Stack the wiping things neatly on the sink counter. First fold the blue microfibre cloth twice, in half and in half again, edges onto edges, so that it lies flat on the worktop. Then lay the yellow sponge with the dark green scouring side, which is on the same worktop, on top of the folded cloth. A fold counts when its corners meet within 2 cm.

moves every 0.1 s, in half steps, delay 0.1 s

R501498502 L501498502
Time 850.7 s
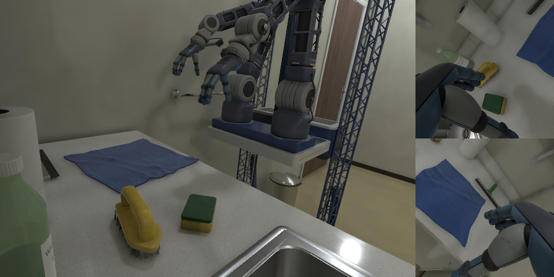C517 R480511501500600500428500431081t513490603i518589604m503590605r489590602e566442556 L506522415500600500572500569081t513510603i518411604m503411605r489410602e578433477

R501502502 L501502502
R501512502e500512500 L501512502e500512500
R501524502e500528500 L501524502e501526502
R501536502e501540502 L501534502e501540502
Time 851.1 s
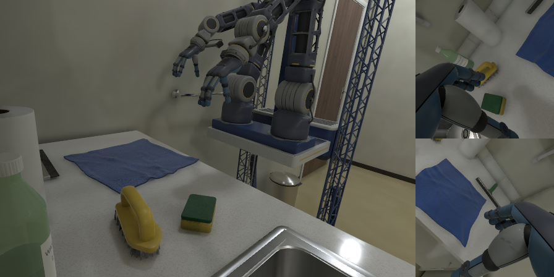C517 R480513501500600500428500431081t513490603i518589604m503590605r489590602e566442556 L506524415500600500572500569081t513510603i518411604m503411605r489410602e578433477

R501544502e500542500 L501544502e500542500
R503554500e497542500 L501554502e496544495
R501550502e497542500 L501550502e498544497
R501546502e498542501 L501544502e499544498
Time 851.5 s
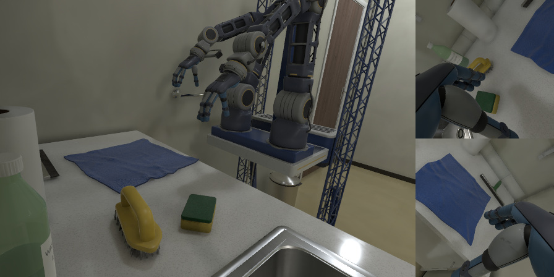C517 R480523501500600500428500431081t513490603i518589604m503590605r489590602e566451556 L506535415500600500572500569081t513510603i518411604m503411605r489410602e578442476

R501538502e501544502 L503538500e501542502
R503542500e500542500 L503542500e500542500
R503540500e502542499 L501538502e501542502
R501540502e502542499 L501538502e501542502
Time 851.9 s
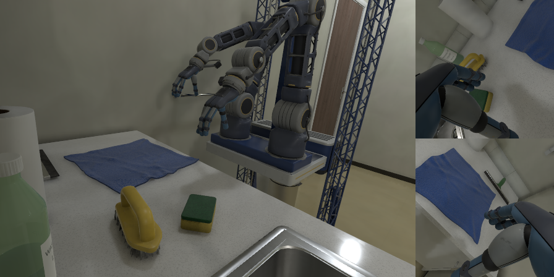C517 R480533501500600500428500431081t513490603i518589604m503590605r489590602e566460556 L506544415500600500572500569081t513510603i518411604m503411605r489410602e578452476

R501540502e500542500 L501540502e500542500
R501540502e500542500 L501542502e500542500
R501540502e501542502 L501542502e500542500
R501540502e501544502 L501538502e501542502
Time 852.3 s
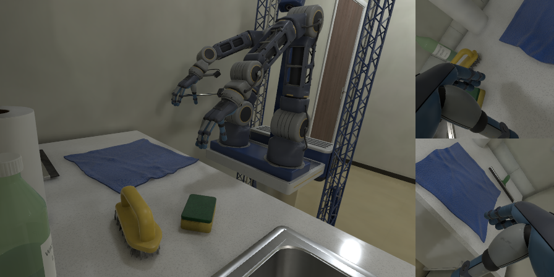C517 R480541501500600500428500431081t513490603i518589604m503590605r489590602e566469556 L506553415500600500572500569081t513510603i518411604m503411605r489410602e578461476

R501540502e501544502 L501538502e501542502
R501538502e503544500 L501538502e501542502
R501532502e504544499 L501532502e505542503
R503520500e506536501 L503520500e505534503
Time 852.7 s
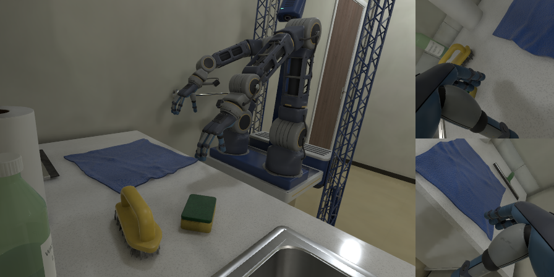C517 R480550501500600500428500431081t513490603i518589604m503590605r489590602e566479556 L506561415500600500572500569081t513510603i518411604m503411605r489410602e578470476

R503508500 L501508502
R501500502
hold
hold
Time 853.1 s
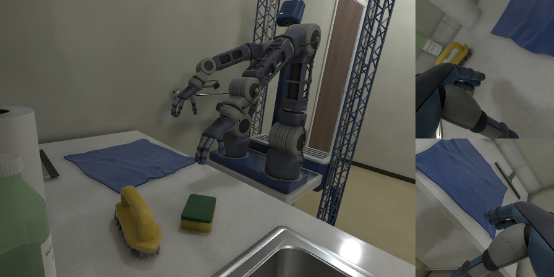C517 R480552501500600500428500431081t513490603i518589604m503590605r489590602e566483556 L506563415500600500572500569081t513510603i518411604m503411605r489410602e579474477

hold
R485502491t500505501i500495501m500494500r500494500 L492498499t500495501i500505501m500506500r500506500
R466502476500498500500t500512501i500488501m500488500r500488500 L482496497500498500500t500489501i500512501m500512500r500512500
R446504461500496500500i500487501m500488500r500488500 L469496494t500487501i500513501m500512500r500512500
R431504452500496500500t500512500i500489500m500488500r500489500 L461494493500496500500t500488500i500511500m500512500r500512500
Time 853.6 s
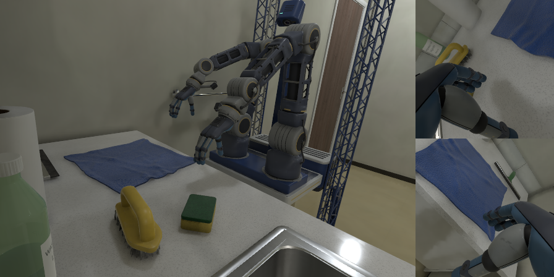C517 R476552499500600500428500430076t513495604i518583606m503584605r490584602e562481554 L504563414500600500572500570076t513505604i518417606m503416605r489416602e577474476

R422506447498496501500t500512500i500489500m500488500r500488500 L455494492t500489500i500511500m500512500r500512500
R419506444498496501500t500512500i500489500m500488500r500488500 L453494492500496500500t500489500i500511500m500512500r500512500
R419504444500496500500t500504500i500499500m500499500r500494500 L453494492498496501500t500496500i500501500m500501500r500505500
R419504444500496500500t501513498i500494499m500497499r500496500 L455494492498496501500t501487498i500505499m500503499r500504500
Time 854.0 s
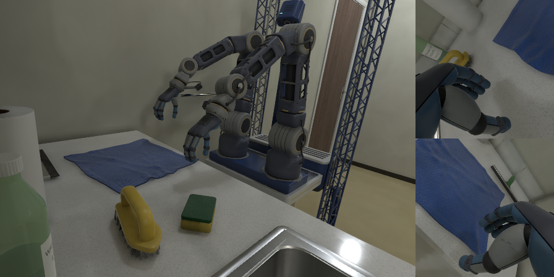C517 R460554487501600500431500428046t513510605i518568606m503568605r490568602e542475542 L495562412500600500570500572046t513491605i518432606m503432605r490432602e571475471

R422504444498496501500t500503500i500497500m500497500r500498500 L455494492500496500500t500497500i500503500m500503500
R422506444500496503500t500508499i500492499m500495499 L454492491500496500500t500498500i500503500m500502500
R421504446500496503500t500498500i500499500m500497500 L454492491500496500500t500489498i500509499m500506499r500501500
R419504444498496501500t500498500i500501500 L455494492500496500500t500501500i500501500m500502500
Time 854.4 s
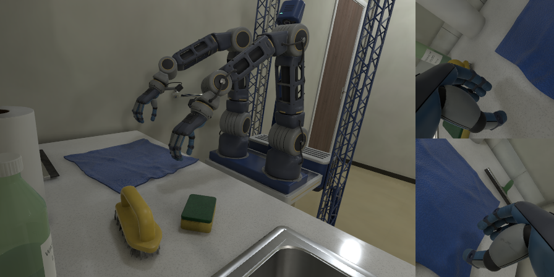C517 R443555475501600500433501426034t513517604i518563605m503565605r490565602e526474524 L484561410500600500568500574036t513484604i518436605m503435605r490435602e564477468

R419504444498496501500 L455494492500496500500i500499500
R419506444498494501500 L455494492498496501500
R422504444 L454492491498496501500m500499500
R422504444500496500500 L451494490500496500500
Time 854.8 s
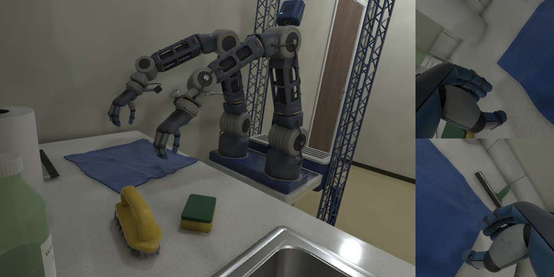C517 R425556463500600500436500423035t513516604i518563605m503563605r490564602e512480508 L474560408500600500565500576034t513484604i518437605m503437605r490436602e557479465

R421506443500494500500 L444494488500494500500
R422512444 L436498484501494502500
R431526445498498501500 L433514474500496500500e443536467
R440542448 L437534466498496501500e439542462
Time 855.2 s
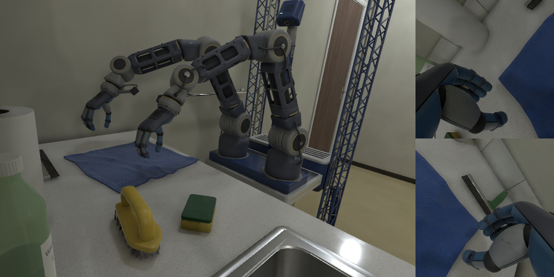C517 R408558451501600501438501421035t513516604i518564605m503563605r490564602e497490496 L462559405500600500562500578036t513485604i518437605m503436605r490436602e547484461

R455550457 L453546466
R470548465 L469546471
R482538474 L481538477
R488528482 L488528482
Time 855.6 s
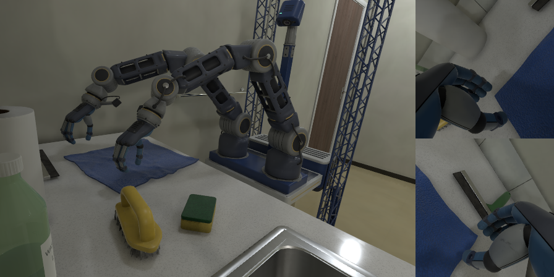C517 R398568441500600500439500421035t513516604i518564605m503563605r490564602e486501488 L451568398500600500561500579036t513485604i518437605m503436605r490436602e536492454

R494514492 L494514489
hold
hold
hold
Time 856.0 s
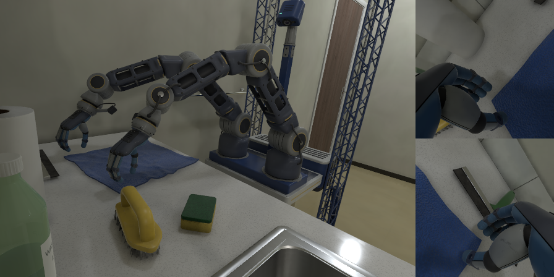C517 R396572438500600500439500421035t513516604i518564605m503563605r490564602e483504487 L449572395500600500561500579036t513485604i518437605m503436605r490436602e533495452

hold
hold
R504496502 L502498503
R504494502
L502496503
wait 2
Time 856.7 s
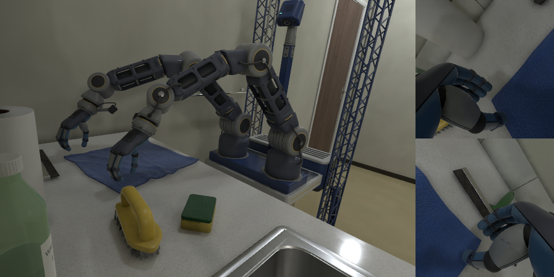C517 R396572438500600500439500421035t513516604i518564605m503563605r490564602e484504487 L450572396500600500561500579036t513485604i518437605m503436605r490436602e533494452

R501500502 L503500500
R500502500 L500504500
R499506498 L499506498
R499508498 L498508497
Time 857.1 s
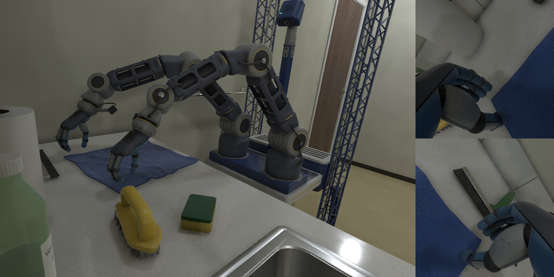C517 R396572438500600500439500421035t513516604i518564605m503563605r490564602e484504487 L449573396500600500561500579036t513485604i518437605m503436605r490436602e533494452

R499510498 L498508497
R499510498 L499508498
R499508498 L499508498
R497508500 L498508497
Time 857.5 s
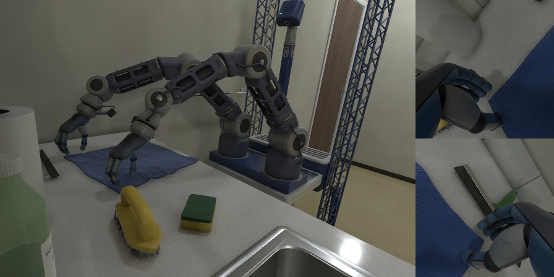C517 R395575437500600500439500421035t513516604i518564605m503563605r490564602e483506486 L449575395500600500561500579036t513485604i518437605m503436605r490436602e532496451

R497508500 L498508497
R499508498 L499508498
R499508498 L499508498
R500508500 L500510500
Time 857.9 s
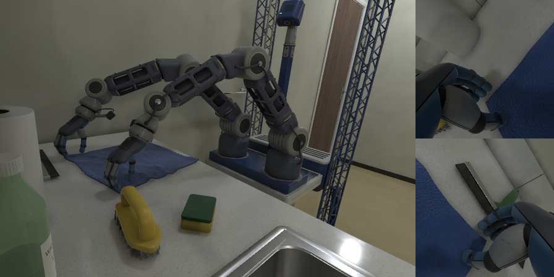C517 R395577437500600500439500421035t513516604i518564605m503563605r490564602e482507486 L448577394500600500561500579036t513485604i518437605m503436605r490436602e531497451

R501510502 L500510500
R501510502 L501510502
R501510502 L501508502
R501508502 L501508502
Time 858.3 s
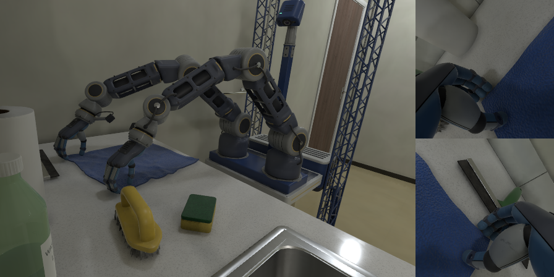C517 R394579437500600500439500421035t513515604i518564605m503563605r490564602e481508486 L448579394500600500561500579036t513485604i518437605m503436605r490436602e530498450

R503508500 L501510502
R501498502t500499501 L501498502
Rm500501501
hold
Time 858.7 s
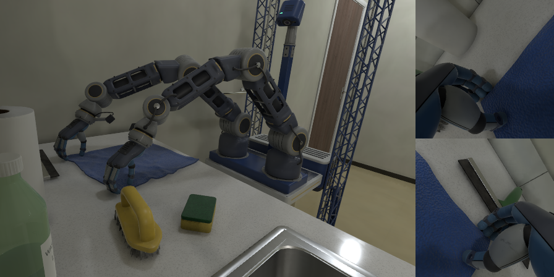C517 R394580437500600500439500421035t513515604i518564605m503563605r490564602e481508486 L448579394500600500561500579036t512485604i518437605m503436605r490436602e529498450

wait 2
Lt500500501
Rt500505500i500495500m500495500r500495500 Lt500495500i500505500m500504500r500505500
R504500502 L505500503500502500500
R507502505t500506500i500495500m500494500r500495500 L507502505t500495500i500505500m500504500r500505500
R507504505t500506500i500495500m500494500r500495500 L507502505t500496500i500505500m500504500r500505500
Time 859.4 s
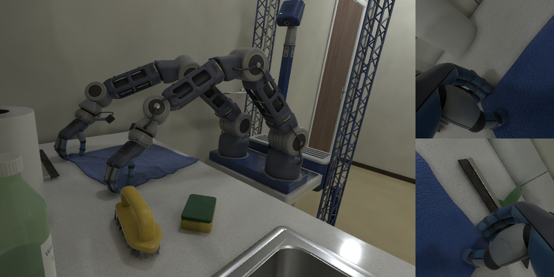C517 R394580437500600500439500421030t513518605i518560605m503560606r490561602e481508486 L448580394500600500562500579030t512483604i518440605m503439605r490439602e530498450

R505504506t500506500i500495500m500494500r500495500 L505502506t500496500i500505500m500504500r500505500
R505504506t500506500i500495500m500494500r500494500 L505504506t500496500i500505500m500504500r500505500
R506504508t500506500i500495500m500494500r500494500 L507504505t500496500i500505500m500504500r500505500
R506504508t500506500i500495500m500494500r500494500 L507504505t500496500i500505500m500504500r500505500
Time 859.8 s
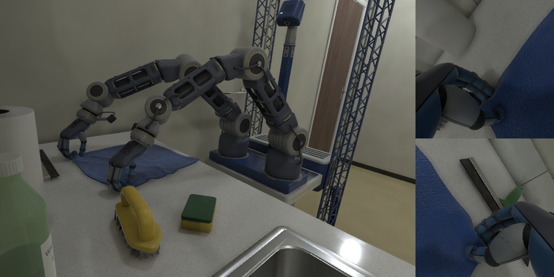C517 R395580438500600500439500421018t513523605i518554605m503553606r490555602e481507486 L448580395500600500562500579020t512478604i518446605m504444605r490445602e530497451

R505504506t500507500i500495500m500494500r500494500 L507504505i500505500m500505500r500505500
R505506506t500507500i500495500m500494500r500494500 L508504507t500497500i500506500m500505500r500505500
R505506506t500507499i500494500m500494500r500494500 L508504507t500497500i500506500m500505500r500505500
R506504508t500508499i500494500m500494500r500494500 L507502505t500497501i500506500m500505500r500506500
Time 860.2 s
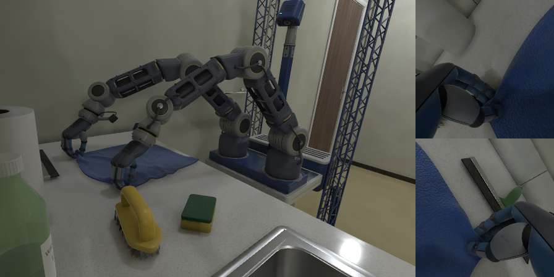C517 R396580439500600500439500421006t513529605i518549606m503546606r490547603e482506487 L449580396500600500562500579010t513473604i518452606m504449605r490451602e531496452

R506506508t500503499i500493499m500493499r500494500 L505502506t500498501i500507499m500505500r500506500
R506506508i500492498m500497498r500494499 L505504506t500497500i500508498m500505500r500506500
Rt500508498i500495499m500496498 L507504505t500494500i500504499m500505500r500506500
Rt501519494i499491497m501494497 L505504503502500499500t500498499m500506499
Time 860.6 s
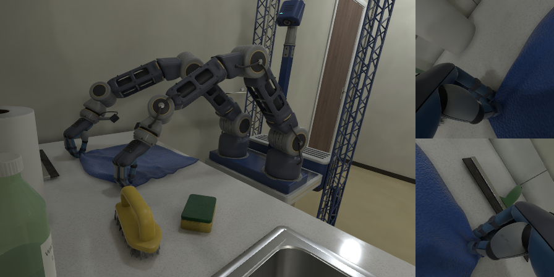C517 R397580440500600500439500421002t513529606i518544606m503543607r489540603e482505488 L450579397500600500562500579003t513471605i518456606m504454606r489458603e531496453

Rt502528489i498486494m501491496 Lm500506499
Rt503531485i498484492m501489494 L504506502t500493498i499506498m500503498
Lt502483495i498511496m500504497
R504504502t503530486i498483492 Lt503474490i498516493m501506496
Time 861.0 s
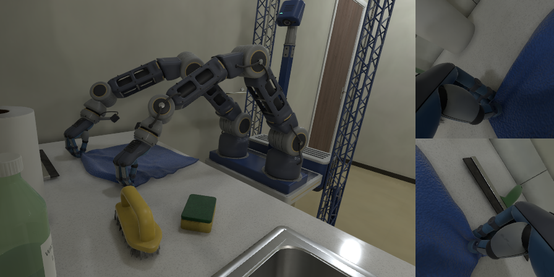C517 R397580440500600500439500421000t513531606i518544606m502543606r489538602e482505488 L450580397500600500562500579002t512471605i518456606m503457606r489462603e531496452

Lt503471487i498518492m501508495
hold
hold
hold
R505486506 L505488506
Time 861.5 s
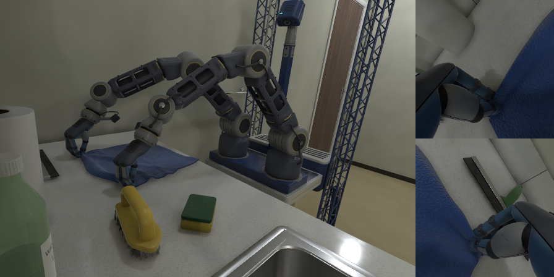C517 R397580440500600500439500421000t513532605i519545606m501542606r489538602e482504488 L450579398500600500562500579000t512469605i518457606m504457606r489462603e531496453

R510464513 L509466511
R516440520 L517440518
R524426527 L523426525
R534426539 L532426536
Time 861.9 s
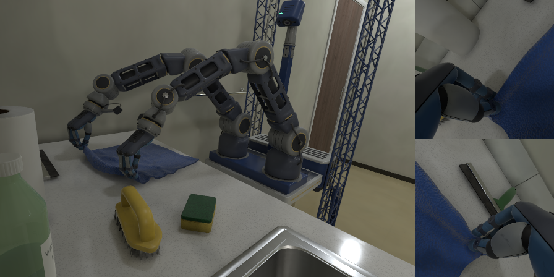C517 R399571443500600500439500421000t513532605i519545606m501542606r489538602e485501490 L453571400500600500562500579000t512469605i518457606m504457605r489462603e535492454

R542436549 L537436547499498498500
R546450558 L544450555
R550462563 L549464558500500500500
R554484567 L553484563
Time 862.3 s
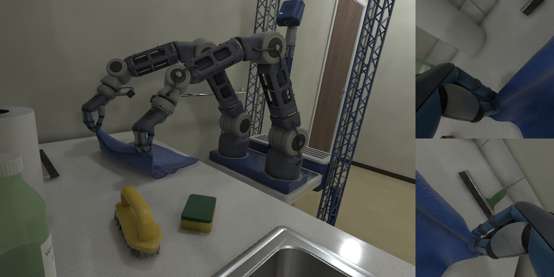C517 R408559454500600500439500421000t513532605i519545606m501542606r489538602e495490498 L461559410500600500561500579000t512469605i518457606m504457605r489462603e545484462

R555504569 L554506564
R552522566 L551524564
R551534561 L549536561
R551542561 L546540558
